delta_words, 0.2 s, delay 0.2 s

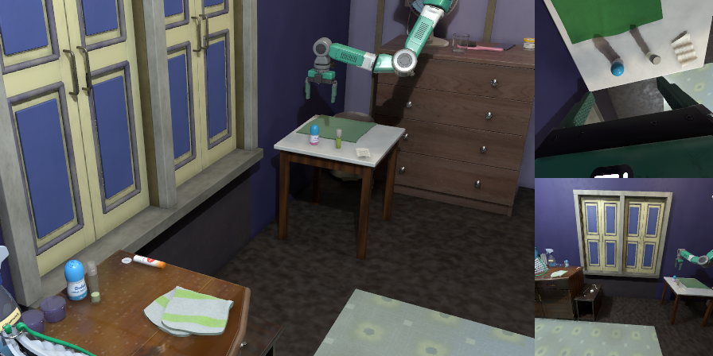R 236 747 2512, 0 100 0, 89 0 -46, 109. Base. Camera 1470, 0 41 91, 100 0 0

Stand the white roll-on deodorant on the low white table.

R right 1 up 3 near 1 tipaway 0 B500500500
